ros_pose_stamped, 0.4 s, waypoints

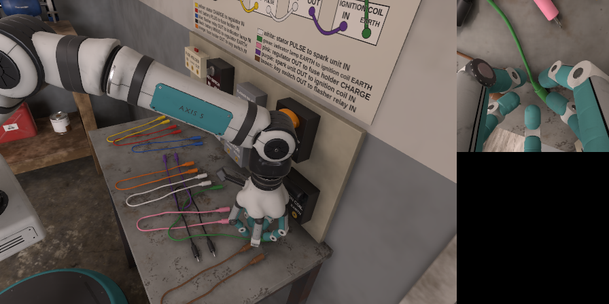R 497 -467 39, 0 1 -100, 78 -62 -1, 31, tips 0 -24 146, 22 -7 145, 13 18 145, -14 19 145, -21 -7 145. Base. Camera 145 -693 553, 59 55 -59, 71 -70 5
pose: {position: {x: 0.4969, y: -0.4667, z: 0.0391}, orientation: {x: -0.901, y: -0.433, z: -0.001, w: 0.005}}
gripper: {position: 0.0308}
thumb: {thumb_x: 0.0000, thumb_y: -0.0241, thumb_z: 0.1458}
index: {index_x: 0.0221, index_y: -0.0072, index_z: 0.1453}
middle: {middle_x: 0.0135, middle_y: 0.0182, middle_z: 0.1454}
ring: {ring_x: -0.0139, ring_y: 0.0189, ring_z: 0.1452}
little: {little_x: -0.0213, little_y: -0.0071, little_z: 0.1453}
base: {forward: 0.0000, left: 0.0000, turn_left: 0.000}

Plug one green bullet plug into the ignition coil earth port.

pose: {position: {x: 0.4966, y: -0.4680, z: 0.0142}, orientation: {x: -0.900, y: -0.435, z: -0.001, w: 0.002}}
gripper: {position: 0.0350}
thumb: {thumb_x: 0.0000, thumb_y: -0.0255, thumb_z: 0.1469}
index: {index_x: 0.0249, index_y: -0.0079, index_z: 0.1466}
middle: {middle_x: 0.0157, middle_y: 0.0207, middle_z: 0.1471}
ring: {ring_x: -0.0158, ring_y: 0.0214, ring_z: 0.1466}
little: {little_x: -0.0243, little_y: -0.0080, little_z: 0.1470}
